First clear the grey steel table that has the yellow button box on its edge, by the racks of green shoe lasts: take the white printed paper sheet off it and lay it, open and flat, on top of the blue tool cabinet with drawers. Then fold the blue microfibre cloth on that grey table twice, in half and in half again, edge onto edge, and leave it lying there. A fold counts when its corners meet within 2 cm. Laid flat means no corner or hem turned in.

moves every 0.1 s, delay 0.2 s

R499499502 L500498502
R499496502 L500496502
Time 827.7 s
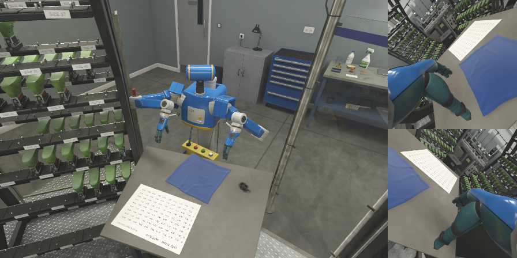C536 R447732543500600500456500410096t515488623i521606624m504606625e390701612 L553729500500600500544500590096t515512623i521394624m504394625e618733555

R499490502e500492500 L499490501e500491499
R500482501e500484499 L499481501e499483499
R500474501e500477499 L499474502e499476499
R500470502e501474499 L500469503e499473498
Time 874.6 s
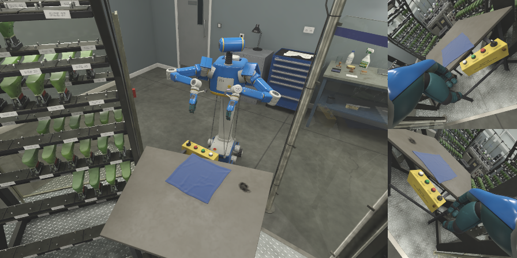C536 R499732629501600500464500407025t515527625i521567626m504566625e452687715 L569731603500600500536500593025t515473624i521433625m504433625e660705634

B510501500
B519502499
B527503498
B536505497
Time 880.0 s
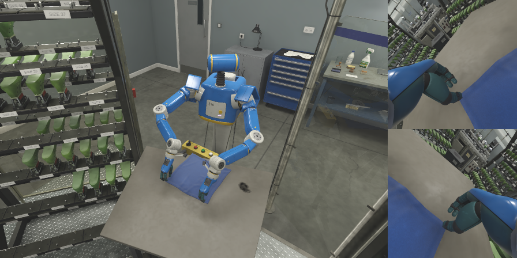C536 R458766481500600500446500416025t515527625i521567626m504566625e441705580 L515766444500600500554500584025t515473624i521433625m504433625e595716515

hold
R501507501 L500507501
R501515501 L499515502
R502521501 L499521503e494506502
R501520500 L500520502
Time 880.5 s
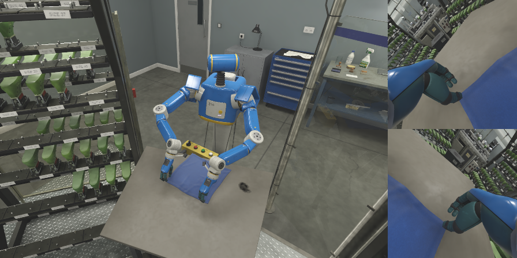C536 R458769481500600500446500416025t515527625i521567626m504566625e441707580 L515769444500600501554500584025t515473624i521433625m504433625e595717516

R501518501 L500516502
R501512501 L500512502
R501505502 L500506502
R500504502
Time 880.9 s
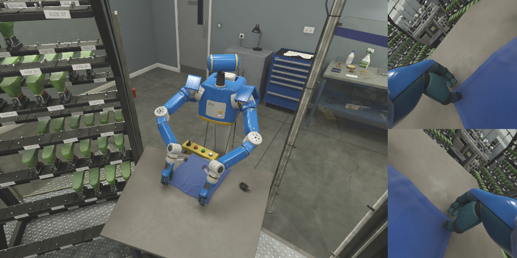C536 R458775481500600500446500416025t515527625i521567626m504566625e443710580 L515775445500600501554500584025t515473624i521433625m504433625e594719517

hold
Rt500498500
Rt500497500
Rt500503500i500495499m500496500 Lt500496500i500505500m500505500
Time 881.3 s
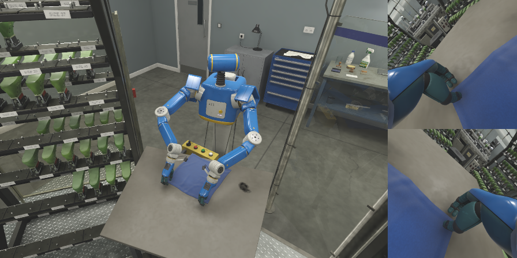C536 R459775481500600500446500416024t515528624i521567626m504566625e443710579 L515776445500600500554500584024t515472624i521433625m504433625e593719517

hold
Ri500496500 Lt501499500i500501500m500501500
Rt501503499i500498499m500501500 Lt501493499i500504499m500501499
Rt500502500i500499500m500499500 Lt501498500i500502500m500501500
Rt501505499i500497499 Lt501494498i500505498m500503499
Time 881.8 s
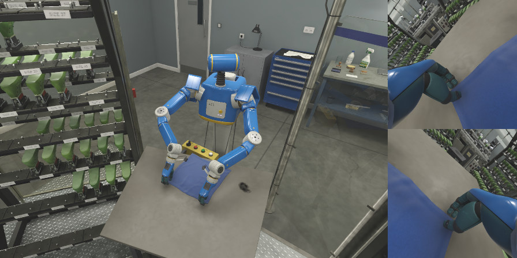C536 R459775481500600500446500416018t515530624i521562625m504563625e443710579 L515776445500600500554500584018t514470624i521437625m504436625e593719517

Rt501510497i500494498m500496499 Lt501489497i499508498m500505499
Rt502514495i500491497m500495498 Lt501490497
Rt501512497 Lt501491497i500506498m500504499
Lt501491497i500506498m500504499
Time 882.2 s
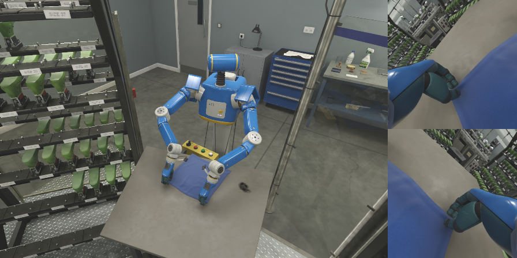C536 R459776481500600500446500416007t516537622i521557623m504561624e443710579 L515776445500600500554500584004t515461622i521444624m504441624e593720517

Ri499495499 Li500506498
Rt501508497i499493498m500498500
Rm500497500 Lt501491497i500508498m500502500
Ri500492498
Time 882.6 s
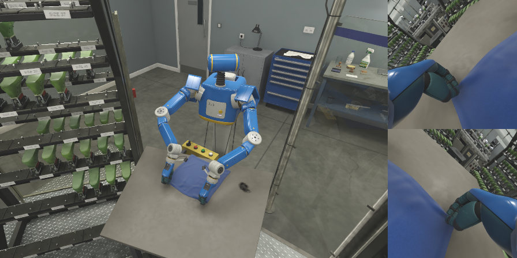C536 R459776481500600500446500416002t516541622i521557624m504558623e443710579 L515776445500600500554500584001t516460622i521444624m504444623e593720517

Rt501509497m500497499 Lt501490497m500503499
Lt501489497i499508497
Ri499492497 Lm500503499
Rt501510496m500497499 Lt501489496i499509497
R501498503t501509497m500498500 L502497502
R503490506i500493498 L504489505t501490497i499509497
R505481509t501508498 L506480509t501491497i499508497
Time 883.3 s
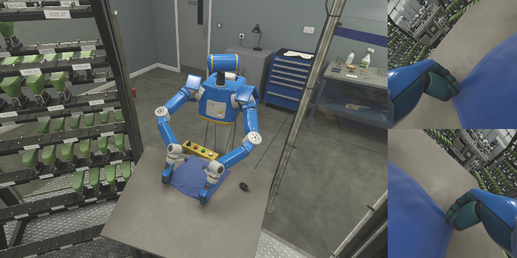C536 R459776481500600500446500416001t516540622i520556624m504556623e443710579 L515776445499600500554500584000t516460623i521444625m504445624e593720517

R507473512 L507473512
R510470516m500498499e491491506 L510470516499500500500
R511470519499500501500t500509497 L512470519
R515472524499500501500 L515471523498500501500
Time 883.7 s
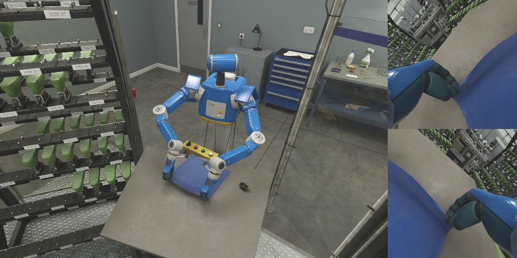C536 R461767485500600500446500416001t516540623i521556625m504556624e439706582 L518767449500600500554500584000t515460623i521444625m504445624e601717516

R517473528498500501500 L518473528498500501500
R521474533497500502500 L521475533498500502500
R523476537497500502500 L523476537497500502500
R526479540496500503500 L526480540496500503500e541494511
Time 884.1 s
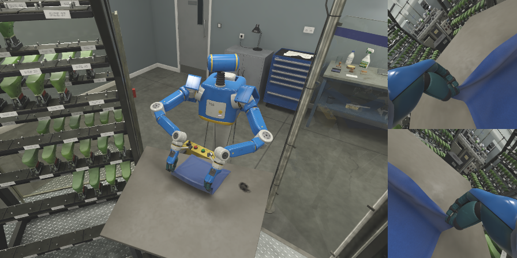C536 R467758493499600497446497416001t516540623i521556625m504556624e435703586 L523758457498600497554503584000t515460623i521444625m504445624e611716517

R526484542495500503500 L527484542495500503500
R528492543494500504500 L527491543494500504500
R527499543494501505500t500508497 L527499543493500504500
R527507542493500505500 L527507542492500505500
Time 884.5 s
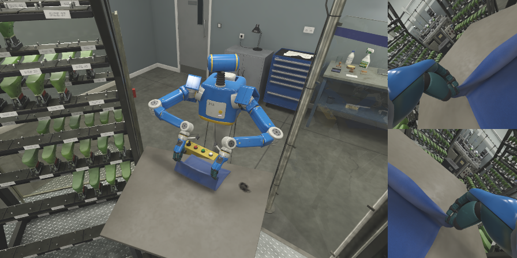C536 R477751509494599490447489416001t516540623i521556625m504556624e430701590 L533751473494599490554511584000t515460623i521444625m504445624e628714521

R527514542491500505500e505506495 L527514541492500506500
R526519541491500506500e510495485 L525518540491500506500t501492497
R525520540491500506500e517492477 L524520540491500506500
R522518533492500506500e522489471 L521518534492500505500
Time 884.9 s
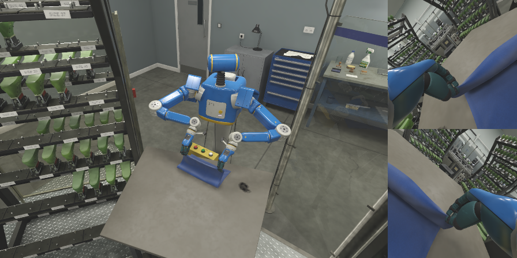C536 R487755525487597479448475418000t516541623i521557625m504556624e431704591 L544754488486597479552525582000t515460623i521444625m504445624e644716532

R516514526494500504500e524484471 L516514526494500504500
R509508516496500503500e519483477 L509508516496500502500
L503503507
hold
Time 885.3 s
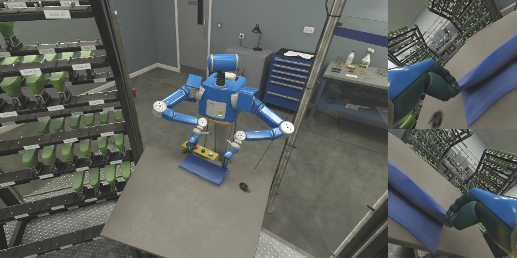C536 R495761536480593469450463422000t516541623i521557625m504556624e438699581 L552761500480593469550537578000t515460623i521444625m504445624e656719546

hold
hold
L500498502
hold
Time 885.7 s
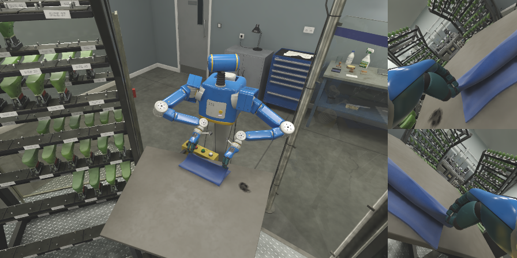C536 R496762537480593468450462422000t516541623i521557625m504556624e440697578 L552762501480593469550537578000t515460623i521444625m504445624e657720547

hold
hold
R502504504e507497494 L502504504499500501500
R504510506498500501500e514495487 L505509508498500501500
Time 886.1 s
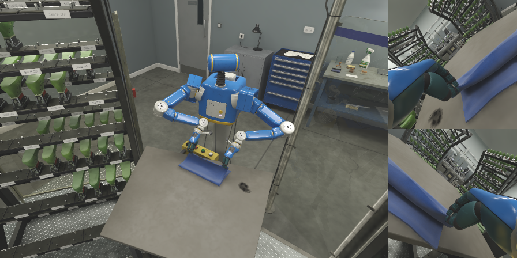C536 R496762537480593468450463422000t516541623i521557625m504556624e440697578 L552762501480593469550537578000t515460623i521444625m504445624e657720547

R506514508497500502500e520494482 L509514511497499501500
R507515508497499502500e522497483 L510515512497499502500
R507516508e519500486 L509516511
R505515507499500501500e518502488 L506516510498500501500
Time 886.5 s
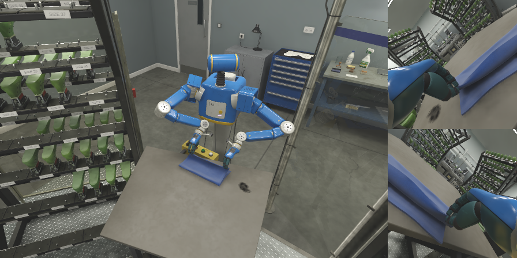C536 R497766539479592466451460423000t516541623i521557625m504556624e445695574 L555766504479592466549540578000t515460623i521444625m504445624e659722551

R503514506e515504491 L504514508
R501511505e510503494 L502511506
R501506504 L500506503
R500502503
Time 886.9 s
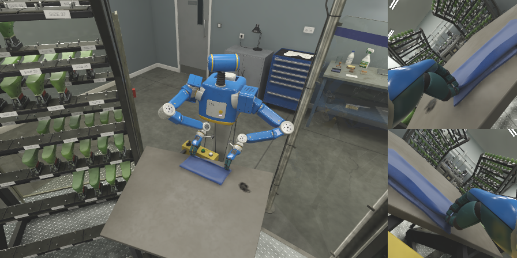C536 R500773541477591465452458423000t516541623i521557625m504556624e453696568 L557773507477591464548542577000t515460623i521444625m504445624e661726558

Rt500502499i500496498m500501500 Lt501497499i500503499m500499500
R499499501499500500500t499493501i500504500m500507501 Lt500506501i500495500m500493501
Rt499487501i500509500m500510501 Lt500512501i500490500m500489501
Rt499487502i500511501m500509501 Lt500513502i500489501
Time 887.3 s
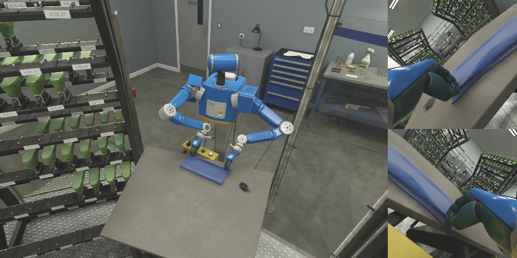C536 R500774541477591465452458423002t516540623i521557625m504557624e454697568 L557774507478591464548542577001t515460623i521444625m504444624e661726558

Rt500492501i500507501 Li500493501
Lm500498500
Rt500497500 L500499502
Rt500497501 Lt500503500
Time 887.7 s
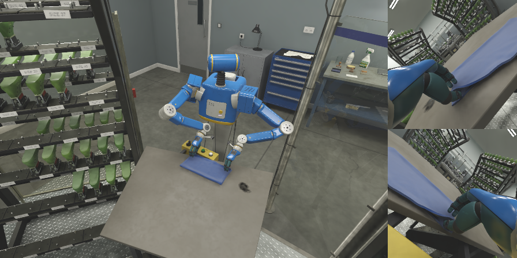C536 R500774541477591464452458423024t515528624i521567626m504567625e454697568 L557773507478591464548542577023t515472624i521433626m504433625e661726558

Rt500497501 Lt500503500
hold
Lt499503500
Rt501497500 Lt499503500
hold
R501496503501500499500e503494498 L501496502t500503501
R503491506t500499500e506485494 L503490505501500499500t500503501
R503483506503500498500e506473494 L503482506504500498500
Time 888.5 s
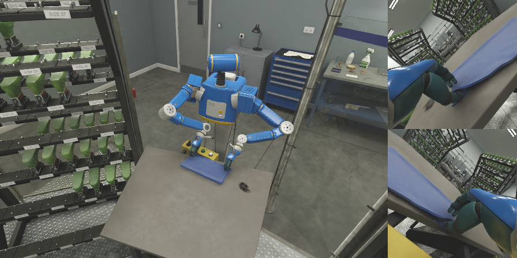C536 R500773541477591464452458423026t515526624i521567626m504567625e454697568 L557774507478591464548542577025t515473624i521433626m504433625e661726558

R501476503507500496500t500501500e499460499 L501475503507500496500t500500501e501487490
R496470496511500494500t500502500e491445507 L496470496510500494500t500498500e493470469
R492468490514500492500e485436516 L491469490513500492500
R489469486515500491500e478442525 L489468484514500490500
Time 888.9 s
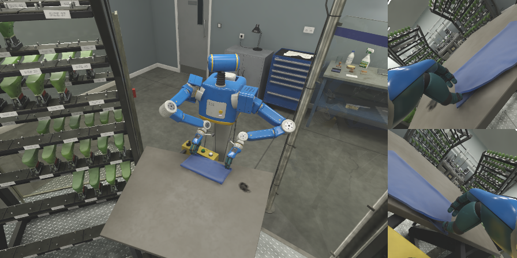C536 R501767543481594471450465420027t515525624i521567626m504567625e454681567 L558767508481594471549535580027t515475625i521433626m504433625e662719553

R488471484514500491500e476455529 L489471485515500490500
R490474487512500492500 L490474488512500492500
R494480491508500494500 L493480493509500495500
R497488496505500496500 L496487497506500497500
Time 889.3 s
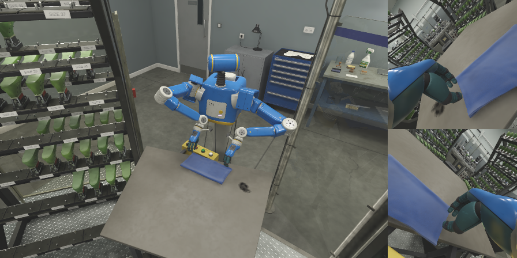C536 R498757538491599487448485416025t516527624i521567626m504567625e448665575 L555757503492599487552516584025t515474625i521433626m504433625e656709540

R499494499
hold
hold
L500499501
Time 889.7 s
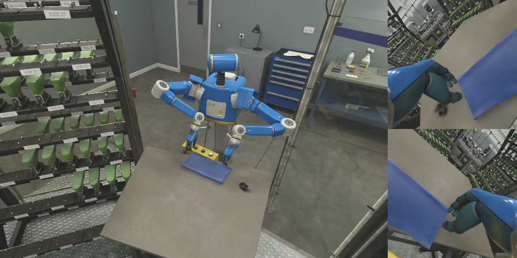C536 R496752536498600496447495415025t516527624i521567626m504567625e444660580 L554751501497600496553505585025t515474625i521433626m504433625e652706535

hold
hold
L499499502
R499499502
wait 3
R492498501500499500500 L495498503500503500500
